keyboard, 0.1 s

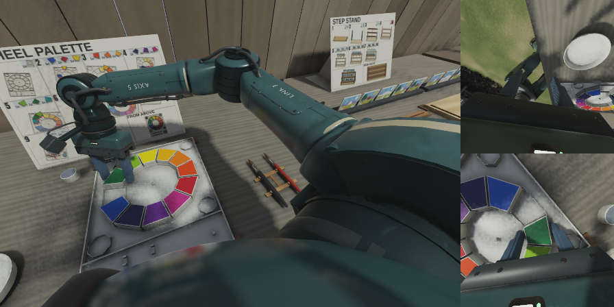R -291 353 263, -3 97 -26, -99 0 12, 57. L -415 222 -86, 36 93 -12, 7 10 99, 58. Base. Head -39 46. Camera 378, 0 72 70, 100 0 0

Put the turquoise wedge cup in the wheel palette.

R> r2
